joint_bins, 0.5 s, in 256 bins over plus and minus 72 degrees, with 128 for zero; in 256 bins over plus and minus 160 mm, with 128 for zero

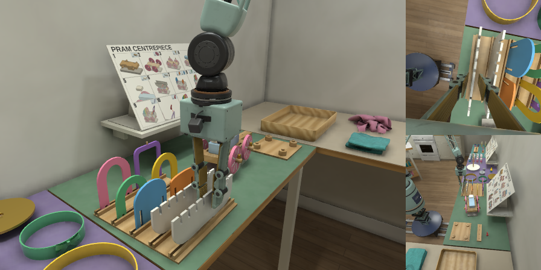R joints -22 43 119 1 17 -71, 644 250 91, 0 0 -100, 100 4 0, 32. Torso joints 192. Base. Camera 302 731 462, 57 -75 -34, -80 -61 0

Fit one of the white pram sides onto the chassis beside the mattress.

128 129 128 128 128 128 0 128 128 128 128
